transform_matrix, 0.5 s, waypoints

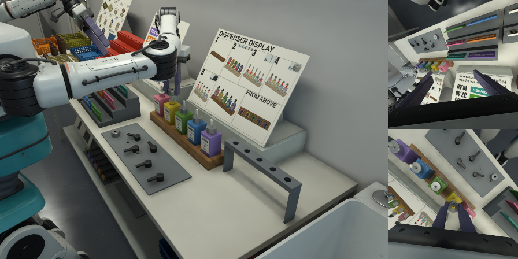R 575 -154 983, 0 0 -100, -34 94 0, 30. L 540 174 1090, 21 -60 -77, 41 77 -48, 128. Base. Camera -177 -895 1445, 66 55 -51, 64 -77 0
right matrix: -0.939 -0.344 0.004 0.575 -0.344 0.939 0.001 -0.154 -0.005 0.000 -1.000 0.983; gripper: 0.030
left matrix: -0.885 0.414 0.212 0.540 0.218 0.773 -0.596 0.174 -0.411 -0.481 -0.774 1.090; gripper: 0.128
base: 0.000 0.000 0.000

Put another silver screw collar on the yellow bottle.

right matrix: -0.939 -0.344 0.004 0.576 -0.344 0.939 0.001 -0.154 -0.004 0.000 -1.000 0.974; gripper: 0.000
left matrix: -0.885 0.414 0.213 0.540 0.218 0.773 -0.596 0.174 -0.411 -0.481 -0.774 1.090
